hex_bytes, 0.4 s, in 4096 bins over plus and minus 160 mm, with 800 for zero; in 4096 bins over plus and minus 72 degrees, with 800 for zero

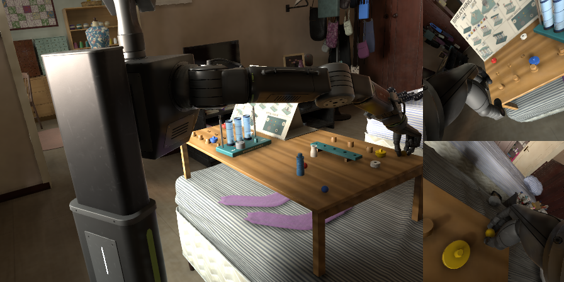R 587 463 1086, 0 100 0, 94 0 33, 17, tips 13 24 105, 20 54 105, 5 53 105, -8 34 54, -18 33 49. L -180 346 1479, 0 100 0, -79 0 -62, 24, tips 13 -14 90, 13 -64 91, 5 -37 62, -8 -34 56, -18 -33 50. Base. Camera 698, -3 31 95, 99 10 0

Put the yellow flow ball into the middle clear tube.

7FF7F479F800800800D7B8018118048008008008008008008008008007FE8007F0800800800800800800B43800800800800800800800800800800800800800800800800800800
